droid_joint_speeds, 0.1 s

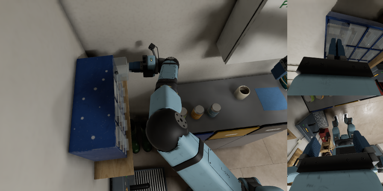R joints 115 5 -82 81 -66 103 -98, 505 82 171, 0 0 -100, 0 -100 0, 94. L joints -57 143 27 81 -136 101 32, 698 609 32, 9 100 0, 0 0 -100, 3. Torso joints 529. Camera 243 584 641, 45 -2 -89, -11 -99 -4

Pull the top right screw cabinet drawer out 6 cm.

[0.00, 0.00, 0.00, 0.00, 0.00, 0.00, 0.00, 0.00, 0.00, 0.00, 0.00, 0.00, 0.00, 0.00, 0.00, 0.99, 0.000]
